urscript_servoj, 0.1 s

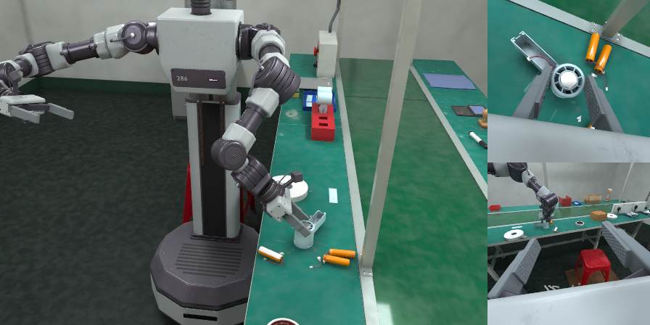R joints 21 76 -16 96 -32 55 -134, 504 -315 1070, 35 93 -7, 91 -32 27, 104. L joints 93 13 -140 71 -84 -2 64, 541 378 808, -6 69 -72, 100 10 1, 51. Torso joints 679. Camera 1569 339 1562, -87 -11 -48, -13 99 1
servoj([0.3640, 1.3287, -0.2811, 1.6703, -0.5647, 0.9565, -2.3431]) # right
rq_move(0) # right
servoj([1.6216, 0.2355, -2.4385, 1.2348, -1.4578, -0.0323, 1.1096]) # left
rq_move(129) # left
set_torso([0.679])

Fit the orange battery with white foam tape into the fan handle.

servoj([0.3639, 1.3288, -0.2811, 1.6698, -0.5644, 0.9574, -2.3433]) # right
servoj([1.6151, 0.2316, -2.4403, 1.2239, -1.4570, -0.0301, 1.1057]) # left
rq_move(72) # left
